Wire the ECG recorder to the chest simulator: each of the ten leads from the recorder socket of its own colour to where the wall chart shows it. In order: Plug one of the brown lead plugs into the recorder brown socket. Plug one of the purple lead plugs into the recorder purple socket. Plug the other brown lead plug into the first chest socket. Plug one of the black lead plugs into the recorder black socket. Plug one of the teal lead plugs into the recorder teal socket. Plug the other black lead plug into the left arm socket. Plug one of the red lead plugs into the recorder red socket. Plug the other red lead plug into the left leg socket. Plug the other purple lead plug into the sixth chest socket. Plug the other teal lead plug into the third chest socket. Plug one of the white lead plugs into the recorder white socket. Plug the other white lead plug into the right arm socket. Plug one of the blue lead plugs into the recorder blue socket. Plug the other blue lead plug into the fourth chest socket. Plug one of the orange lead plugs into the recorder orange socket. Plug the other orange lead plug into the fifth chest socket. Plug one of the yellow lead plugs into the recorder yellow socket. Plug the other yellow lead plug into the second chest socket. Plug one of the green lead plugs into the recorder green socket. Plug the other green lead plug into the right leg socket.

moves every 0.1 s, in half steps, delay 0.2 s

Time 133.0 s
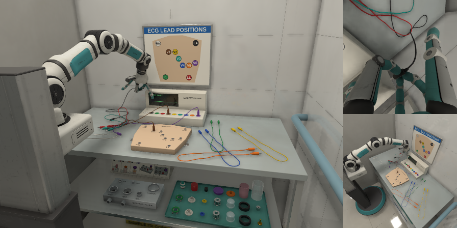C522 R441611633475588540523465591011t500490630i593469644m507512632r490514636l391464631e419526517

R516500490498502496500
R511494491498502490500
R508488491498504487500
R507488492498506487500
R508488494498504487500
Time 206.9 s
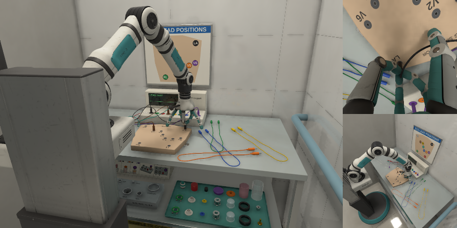C522 R513638550500600500525500597002t500492633i592470644m506507634r493507634l409470644e469506489

hold
R500498497
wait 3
Rt500513488i501500500m491489488r510489488l499500500
Rt500502493i508497496m498497494r503498494l491497495
Rt500488498i517494490m507511500r493511500l487496492
Rt500483500i517494489m510515499r491515499l483495489
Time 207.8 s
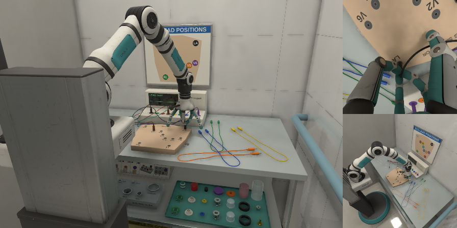C522 R513638550500600500525500597002t500493633i590471644m506508634r493507634l410471645e469506489

Rt500479503i513496491m510515501r491515501l485495489
Rt500488502i510497492r494510500l488496491
Rm503504500r497504500
Rm501501500
R498494499
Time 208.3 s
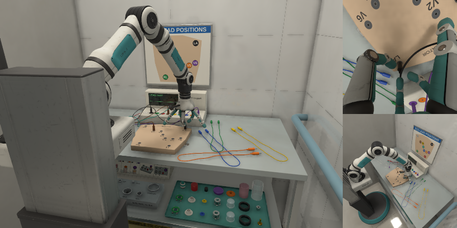C522 R513638550500600500525500597039t500472633i611464631m516522633r484522632l389464631e469506489

R498480499
R500454500
R499420502
R485400503
R454402508500498500500
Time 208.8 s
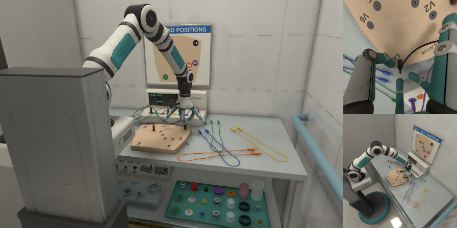C522 R513631550500600500525500597040t500472633i613463629m517523633r484522632l387463629e467501486

R420424516500496500500
R391456522500494500500
R374482526499494502500
R369496527499494502500
R369498527502494501500
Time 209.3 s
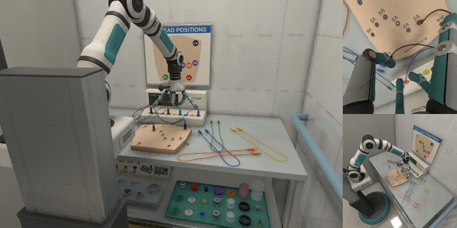C522 R494612554501600500521500598040t500472633i613463629m517523633r484522632l387463629e453491480

R367500528502494501500
R367502528500494503500
R369502527500494503500
R371502524502494501500
R371500521500494500500
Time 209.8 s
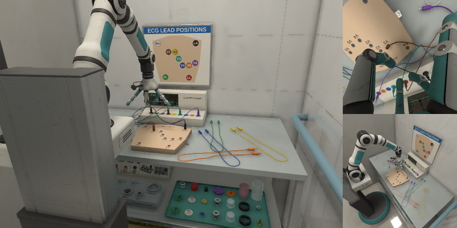C522 R458613562500600500516500599040t500472633i613463629m517523633r484522632l387463629e439489483

R372498520499494502500
R373498522500494503500
R373498525502494501500
R372498527502494501500
R373502528500494503500
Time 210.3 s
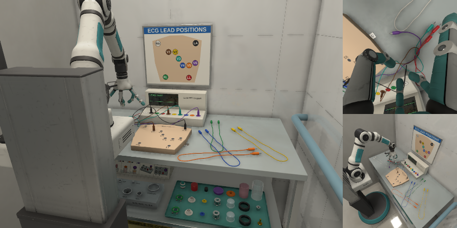C522 R423613568501600500511500599040t500472633i613463629m517523633r484522632l387463629e425491486

R378510525500494503500
R395530518502494501500
R423560513502496501500
R454582508
R482590503
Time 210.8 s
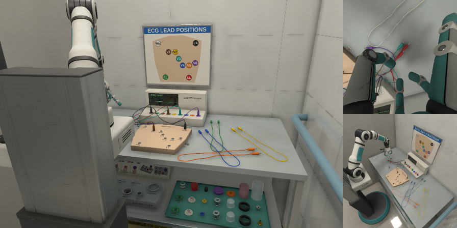C522 R391618575501600500505500600040t500472633i613463629m517523633r484522632l387463629e412500494

R497584500
R503574497
R503554497
R503526497
R501504498
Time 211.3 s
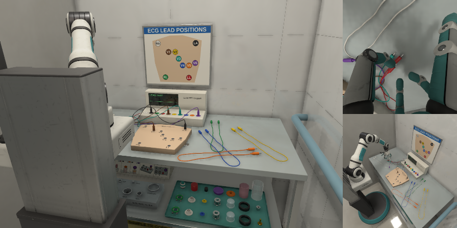C522 R387640576500600500505500600040t500472633i613463629m517523633r484522632l387463629e408511502

hold
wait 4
R504498498
hold
hold
hold
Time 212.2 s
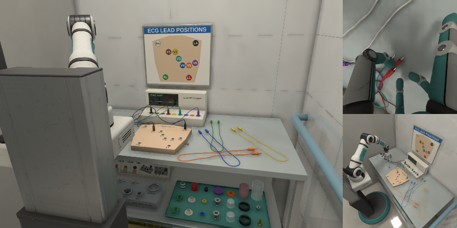C522 R387642576500600500505500600040t500472633i613463629m517523633r484522632l387463629e408511503

R494516498t500504500m498498500r502498500
R489532501t500506500m497496500r503496500
R489538501
R494532500t500504500m497496500r503496500
R498524499t500501499m499498499r501499499
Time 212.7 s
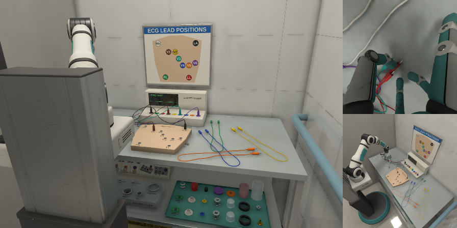C522 R386648577500600500505500600032t500477633i613463629m514520633r486519632l387463629e407515505

R503516497t500505496i497501502m497496497r503496497l503501503
R508508499t500500499i499500500m500499500r500499500l501500500
R511502502t500503499i499500501m498497499r502497499l501500501
R511498502t500504498i495502504m497496498r503496498l503501503
R513498500t500499501i501500499m500500501r500501500l497499498
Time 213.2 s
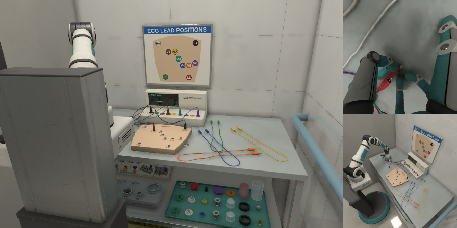C522 R386652577500600500505500600025t500480631i611464630m512517632r488516631l390464632e407518507

Rt500498503m501502502r499502502
Rt500497503
hold
Rt500499501
hold
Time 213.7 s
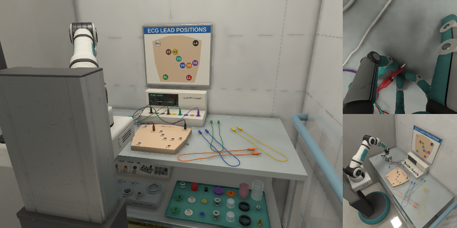C522 R388652578500600500505500600025t500480632i612464629m512517633r488517632l389464631e408518507

Rt500498501i501500500
hold
hold
hold
Rt500502500m499498500r501498500
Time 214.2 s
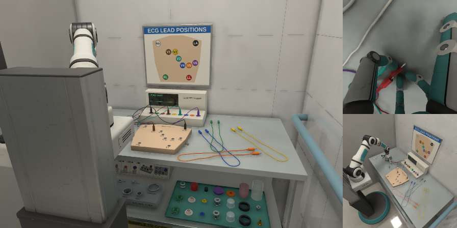C522 R388652578500600500505500600026t500479633i613463629m512517633r488517633l389464630e408518507

Rt500505500m497496500r503496500
Rt500505500
Rt500505500m497496500r503496500
Rt500505500m497496500r503496500
Rt500505500m497496500r503496500
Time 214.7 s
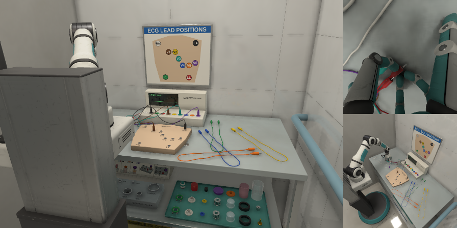C522 R388652578500600500505500600017t500484633i613464629m510513633r491513633l389464630e408518507

Rt500503500m497496500r503496500
Rt500499499r500500499
Rt500505496i499500501m497496496r503495496l500500499
Rt500510492i496501504m495493492r505492492l503501502
Rt500513490i493502506m494491490r507490491l506502505
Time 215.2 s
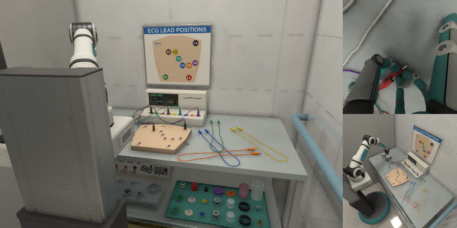C522 R388652578500600500505500600010t500486633i613464629m507510634r492511633l389464631e408518507

Ri493502506l506502505
Ri494502505r506490492l504501503
Rt500512492i494502505m495489491r505490492l503501502
Rt500511492i494502505
hold
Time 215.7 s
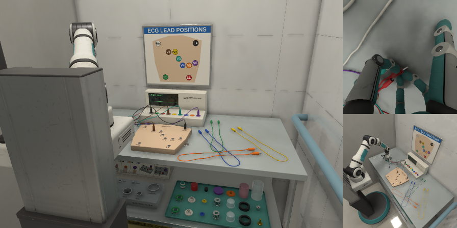C522 R388652578500600500505500600009t500488632i604466637m506511633r494511633l398467639e408518507

hold
Rm495489490l501500500
hold
hold
R497484497
R489470498
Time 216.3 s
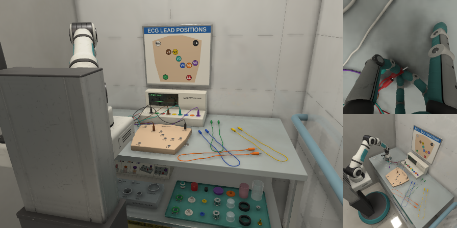C522 R388652578500600500505500600009t500488632i602467639m506511633r494511633l401467640e408518507

R467462498
R440466499m496488490r504489492
R418480503
R405496506500498500500
R403504506
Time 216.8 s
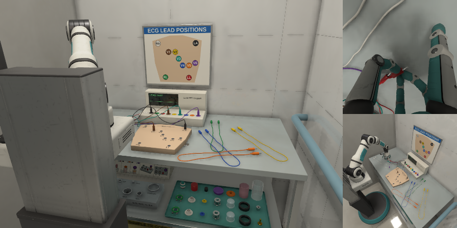C522 R378645578500600500505500600009t500488632i600468640m506511633r494511633l405469643e402516504

R407508504
R423516500
R443524499500498503500
R470526498
R490522499
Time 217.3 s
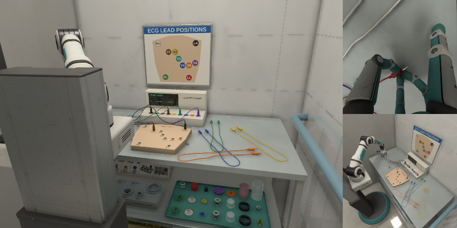C522 R355648579501600500504500600009t500488632i600468640m506511633r494511633l405469643e391527505

R500512497t500510493m496487490
hold
hold
R501498498500500500500
hold
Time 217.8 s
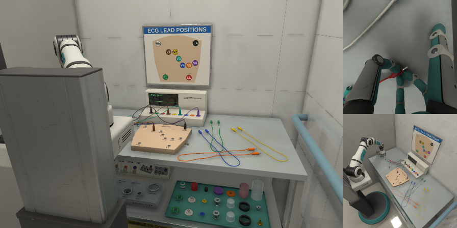C522 R352652579501600500503500600008t500488632i600468640m506511633r494511633l403468642e390530505

hold
Rm497487489r503489492
hold
R501498498
R501498498500500500500
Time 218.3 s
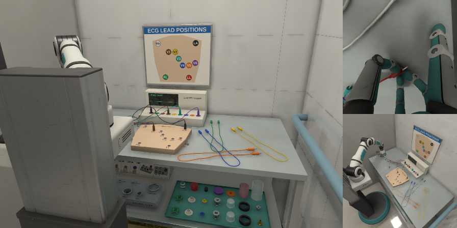C522 R352651579501600499503501600008t500488632i600467640m507510633r494510633l404468642e390530506

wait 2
Rt500508495m496490492r503492494l498500499
Rt500503498m499496497r501497498l499500499
Rt500499500m500501500r500501500l499500500
hold
Rt500499500m501501500r499501500
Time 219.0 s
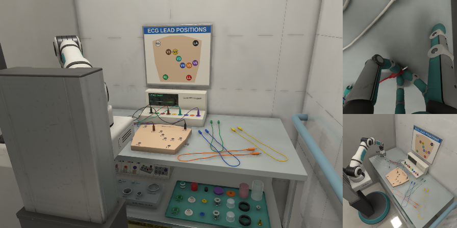C522 R352651579501600499503501600010t500487632i600467640m507511633r494511633l404468642e390530506

Rt500499499l501500501
Rt500497499i502499499m502503499r498502499l501500501
Rt500493500i503499498m504505499r496505499l495499497
Rt500490501i509497493m506507500r494507500l492498494
Rt500489501m507509500r493509500l486496489
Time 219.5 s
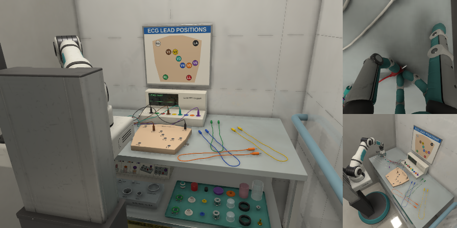C522 R352651579501600499503501600017t500483632i601467639m509514633r492514632l403468642e390530506

Ri505498496r494507500l492498494
Ri504499496l492498493
Ri504499496
Rm501501500l496499496
Ri507498494
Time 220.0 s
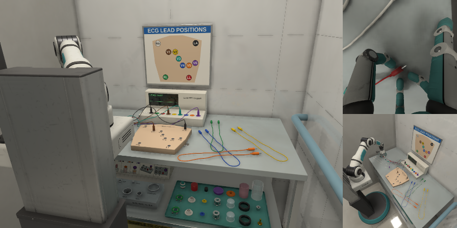C522 R352652579501600499503501600039t500472633i607465634m516522633r484523632l391465633e390530506

hold
R501494496
R501476496502500501500i503499497
R500458497
R501448498502500501500
R503454497
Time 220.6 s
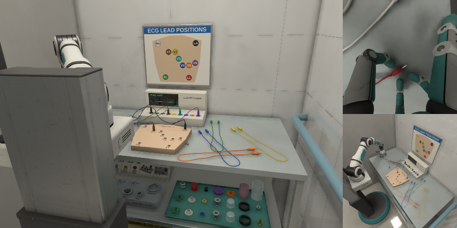C522 R352649579500600500503500600040t500472633i612464630m516523633r484523632l391465632e391527504

R504470498
hold
hold
hold
R505496494500480500500
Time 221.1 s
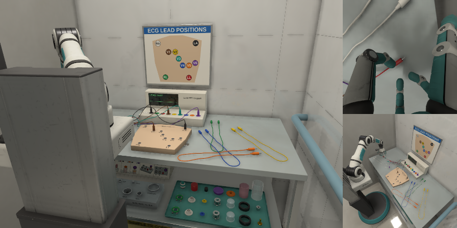C522 R352641579500600500503500600040t500472633i612464631m516523633r484523632l391465632e392523503

R511494494500458500500
R516492493500438500500
R519492493500424500500
R521492494502418501500
R519494493500416500500
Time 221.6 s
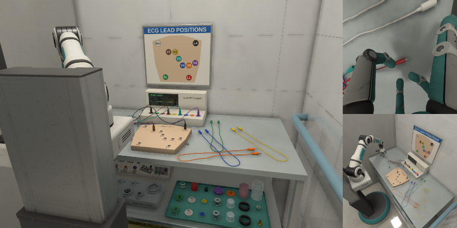C522 R355640578500600500462500592040t500472633i612464631m516523633r484523632l390465632e393520502

R514494493500416500500
R508496494500414500500
R505496497500414500500
R503498497500416500500
R500498497500416500500
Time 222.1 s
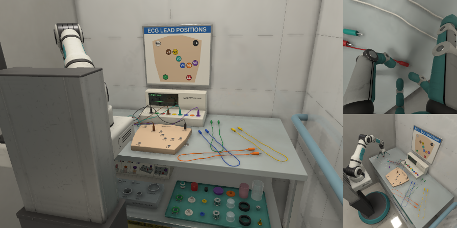C522 R358640577500600500407500538040t500472633i611464631m516523633r484523632l390465632e395518502

R500498497500416500500
R500496497500414500500
R501496496500414500500
R501498496500416500500
R500500497500416500500
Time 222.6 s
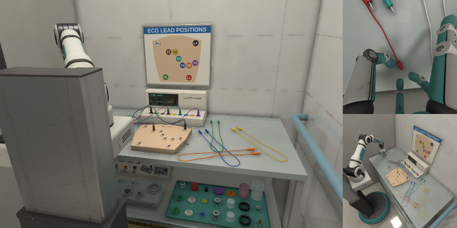C522 R357640577500600500408500461040t500472633i611464631m516523633r484523632l390465632e394518502

R494502500502416501500
R490502499502416501500
R487502500500416500500
R489502501500422500500
R492504501500438500500
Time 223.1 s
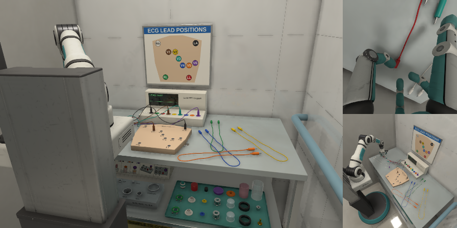C522 R355641578500600500463500407040t500472633i611464631m516523633r484523632l390465632e393520502

R496502499500456500500
R500500497502478501500
R501496498502494501500
hold
hold
